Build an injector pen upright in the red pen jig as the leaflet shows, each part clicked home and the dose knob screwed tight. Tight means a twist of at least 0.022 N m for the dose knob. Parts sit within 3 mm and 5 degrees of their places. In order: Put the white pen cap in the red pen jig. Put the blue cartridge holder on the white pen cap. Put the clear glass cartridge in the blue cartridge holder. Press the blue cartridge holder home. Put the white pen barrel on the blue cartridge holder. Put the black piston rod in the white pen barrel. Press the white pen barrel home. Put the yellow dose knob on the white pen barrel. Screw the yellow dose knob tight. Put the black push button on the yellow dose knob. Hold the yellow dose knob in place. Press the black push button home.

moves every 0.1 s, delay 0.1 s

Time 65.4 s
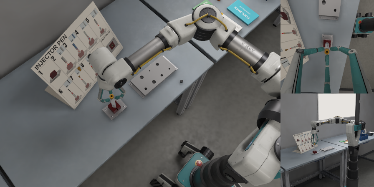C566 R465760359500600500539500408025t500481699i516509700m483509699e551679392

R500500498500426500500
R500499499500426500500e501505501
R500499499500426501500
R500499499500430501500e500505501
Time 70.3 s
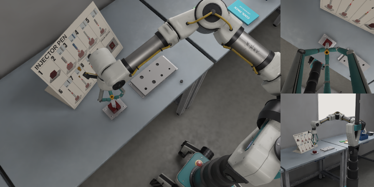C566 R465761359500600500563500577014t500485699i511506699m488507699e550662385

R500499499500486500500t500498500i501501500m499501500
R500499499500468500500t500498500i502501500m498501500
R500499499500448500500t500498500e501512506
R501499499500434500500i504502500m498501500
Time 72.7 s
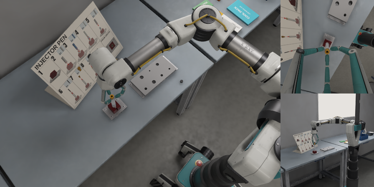C566 R465760359500600500566500425026t500480700i517509699m483509699e551680392

R500499499500426501500
R500498499501426501500
R500498499500430501500e500506501
R500499498500451500500
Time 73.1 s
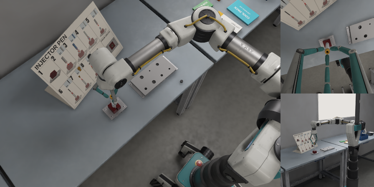C566 R465760359500600500600500502026t500480700i517509699m483509699e551682392

R500500498500474500500
hold
hold
hold
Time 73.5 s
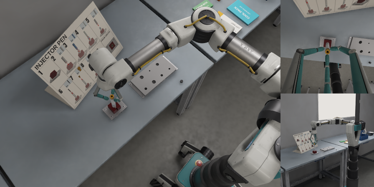C566 R465760359500600500594500534026t500480700i517509699m483509699e551683392

R500499499500502500500t500504500i498499500m502499500
R500499499500506500500t500506500i496498500m504498500
R500499499500518500500t500506500i496498500m504498500
R501500499500532500500t500506500i496498500m504498500e500498500
R501500499500549500500t500506500i496498500m504497500
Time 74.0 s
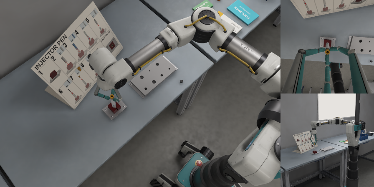C566 R465760359500600500596500527017t500486700i514508699m487508699e551683392

R501500498500561500500t500503499i497498499m503498499
R500500498500568499500t500506497i492495497m508495497e498495497
R500500498500570499500t500510495i486492494m513492494
R500500498500571500500t500511496i485493494m514491494
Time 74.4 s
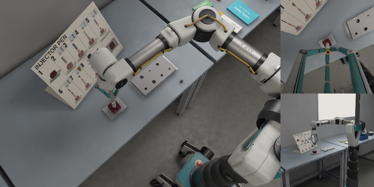C566 R465761359500600499593500464014t500488700i513507700m488508700e551682392

R500500498501571500500
R500499499500572500500e499495498
R500499499500572500500
R500499499500572500500e500491498
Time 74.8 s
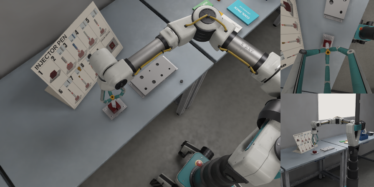C566 R465761359500600500536500407013t500490699i513507699m489507699e551680392

R501500498500571500500
R500499499500571500500
R500499498500571500500e500494498
R500499499500571500500
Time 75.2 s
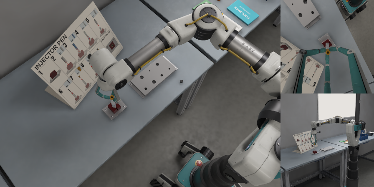C566 R465761359500600500454500411013t500489699i513507699m489507699e551678392

R500499498500571500500t500509497i484494494e500491497
R500499498500571500500
R500499498500572500500e498492496
R501500498500572500500
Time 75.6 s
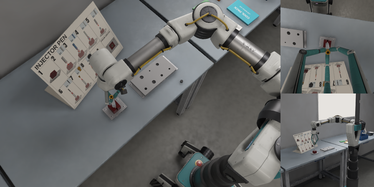C566 R465761359500600500403500475013t500489699i512507699m488507699e551675391

R500499499500571500500e498490495
R500499499500571500500
R500499499500571500500e499489495
R501500498500571500500m515493494
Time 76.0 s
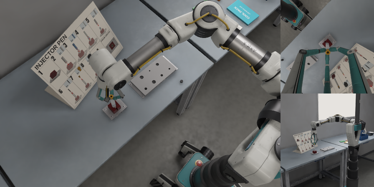C566 R465761359500600500417500555013t500489699i512507699m488507699e550671389

R501499499500571501500e500488496
R500499499500571501500
R500499498500572500500e500488494
R500499498500572500500
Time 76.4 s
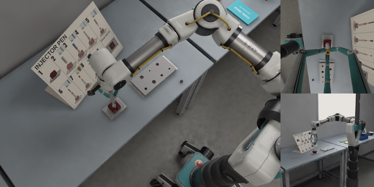C566 R465761359500600500485500599013t500489699i512507699m489507699e550667388

R500499498500568500500e498488492
R500499499500548500500
hold
R501500499500508500500
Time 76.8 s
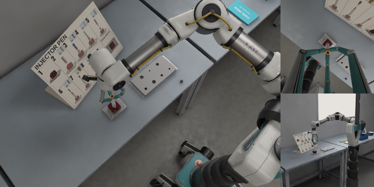C566 R465761359500600500559500581013t500489699i512507699m489507699e550663385

hold
R501499498
Ri484495494
Rt500506498i488496496m511494496
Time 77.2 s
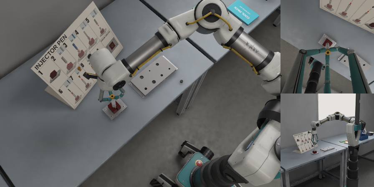C566 R465761359500600500565500576013t500489699i512507699m489507699e550663385

R500499499500498500500t500502500i496499499m504498499
R500499499500495500500t500499500i501500500m499500500
R500499499500492500500t500499500m499501500
R500499499500486500500t500498500i501501500m499501500
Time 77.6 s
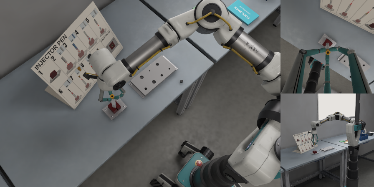C566 R465761359500600500563500578015t500488699i514508700m488508700e550663385

R500499498500469500500t500498500i502501500m498501500e499507502
R500499498500451500500t500495500i504502500m497502500
R500498498500437500500t500495500i502501500m497501500
R501498499500432500500t500496500e500514506
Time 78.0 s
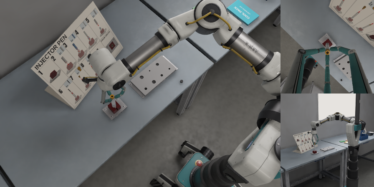C566 R465761359500600500536500593022t500485699i516509700m485509700e550665386

R500498499500431501500
R501499498501431501500e499511504
R500499498500431500500
R500500499501430500500e500511503
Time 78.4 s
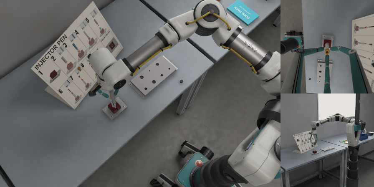C566 R465761359500600500458500591026t500481699i517510700m483510700e550669389

R500499499500431500500
R500499499500431500500
R501499498500431500500e498511502
R500499498500430500500
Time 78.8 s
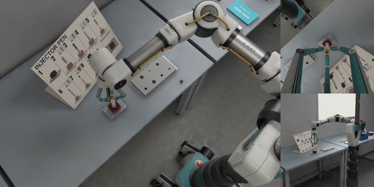C566 R465761359500600500405500532026t500481699i517510700m483510700e551673390

R500499498500430500500
R500499498501434500500e500508501
R500499499501454500500
R500499499501475500500
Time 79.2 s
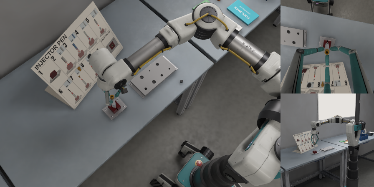C566 R465761359500600500412500453026t500481699i517510700m483510700e551676391

R500499498500492500500
hold
hold
hold
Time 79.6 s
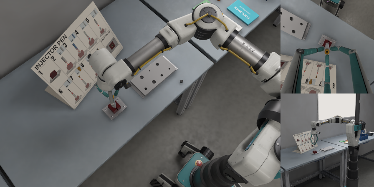C566 R465761359500600500424500435026t500481699i517510700m483510700e551676391

hold
R501499498
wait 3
R500499498500502500500t500502500i497499500m503498500
R500499498500506500500t500505500i495498500m505497500
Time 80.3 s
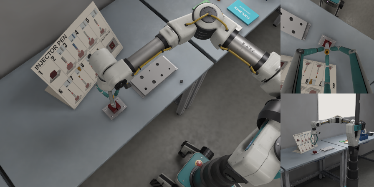C566 R465761359500600500424500435026t500481699i517510700m483510700e551676391

R500500498500518500500i495497500
R500500498500531500500t500505500i496497500m505497500
R500500499500544500500t500501500i495497500m505497500e499496498
R500500499500552500500t500503499i496498498m504497498
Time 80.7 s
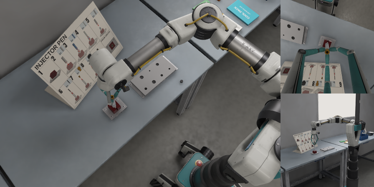C566 R465761358500600500411500454016t500486700i513507700m488507700e551676391

R500500499500556500500t500507497i491495496m508495496
R501500498500557500500t500512496i486493494m513492494e500493498
R501500498500557500500i486492494
R501499498500557500500
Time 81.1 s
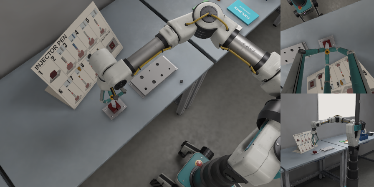C566 R465761359500600500402500518013t500487699i511507699m489506699e551674391

R500500498500558500500e498493496
R500499499500555500500
R500499499500544500500
R500500499500530500500
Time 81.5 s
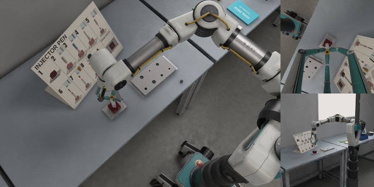C566 R465761358500600500428500569013t500487699i511507699m489506699e550671389

R500499499500520500500
R500499499500516500500e498497497
R501499498500515500500
R501499498500515500500
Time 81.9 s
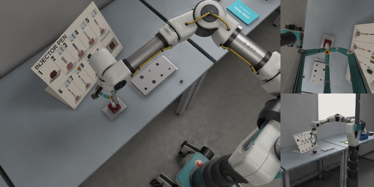C566 R465762359500600500455500589013t500487699i511507699m489506699e550670389

R500499498500515500500
R500499499500515500500i487491495
R500499499500515500500
R500499498500515500500
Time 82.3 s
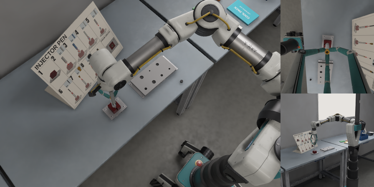C566 R465761359500600500472500596013t500487699i511506699m490507699e550669388

R500499498500515500500
R500499498500515500500
R500499498500515500500
R500499498500515500500e499496497
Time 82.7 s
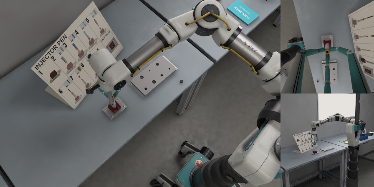C566 R465761358500600500487500599013t500487699i512506699m490507699e550668388

R500499498500512500500m511490495
R500499499501509500500t500507498i489496497m506491497
R500499499501506500500i489497497
R501499499500505500500m506490497
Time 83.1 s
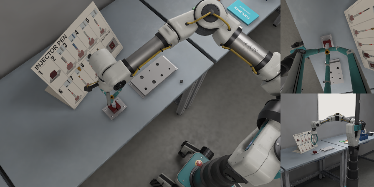C566 R465761359500600500503500600013t500486699i512505699m490508699e550667387

R501499498500505500500i489498496
R500499498500506500500
R500500498500509500500
R500500498500511500500
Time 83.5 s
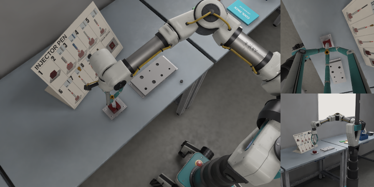C566 R465761359500600500509500600013t500486699i511506699m489507700e550667387

R500499498500511500500
R500499498500508500500
R500499498500506500500m508489496
R500499498500505500500t500509497i488497496m509488495
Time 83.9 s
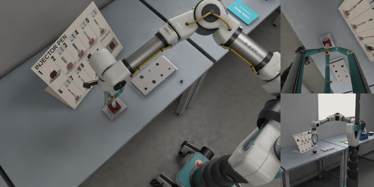C566 R465761358500600500521500598013t500486699i511506699m489507700e550666387

R500499498500500500500t500510496i487496495m510487494
hold
Ri487497496
hold
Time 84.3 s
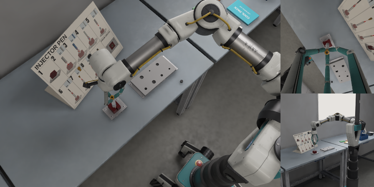C566 R465762358500600500521500598013t500487699i511505699m489507699e550666387

hold
R500498499500490500500t500508497i488497496m510489495
R501498499500482500500t500504499i495499498m504494498
R501498499500481500500t500499500i501500500m499500500
R501498499500486500500i501500500m499501500
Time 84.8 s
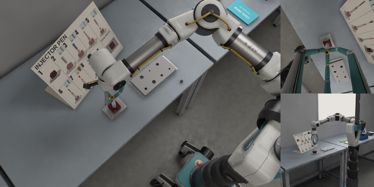C566 R465761358500600500512500599014t500486699i511506699m489507699e550667387

R500497499t500499500i501500500m499501500
R500497499t500498500i502501500m499501500
R500496499t500496500i503502500m497502500
R501493498t500497500i504502500m496502500
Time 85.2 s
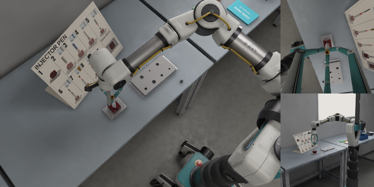C566 R465761358500600499500501600018t500484699i513507699m487509700e550668388

R501485498501499500500i503502500m497501500
R505478500501498500500e505487501
R519479507500497500500t500499501e517483513
R536485516500496500500
